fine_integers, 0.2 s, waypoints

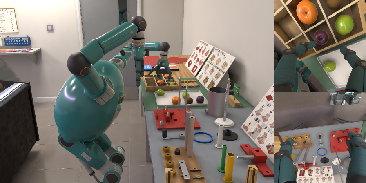R 288 -350 308, 0 0 -100, 0 100 0, 126, tips 0 -75 146, 12 74 147, -12 74 147. L 421 369 97, -6 2 -100, 90 -44 -7, 102, tips 0 58 145, 12 -18 146, -12 -103 128. Base. Camera 346 -1449 629, -6 94 -33, 100 5 -2
28760,-35019,30759,-8,31409,-2,12610,0,-7488,14559,1152,7363,14674,-1151,7363,14674,42101,36852,9663,-26202,-16328,655,10176,0,5805,14511,1152,-1839,14623,-1151,-10324,12795,0,0,0

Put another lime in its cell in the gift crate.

28773,-35042,30743,-6,31410,3,12610,0,-7487,14559,1151,7360,14675,-1152,7360,14675,41907,34845,9773,-24358,-18917,810,10164,0,5807,14507,1152,-1864,14660,-1152,-10330,12788,-9,6,4
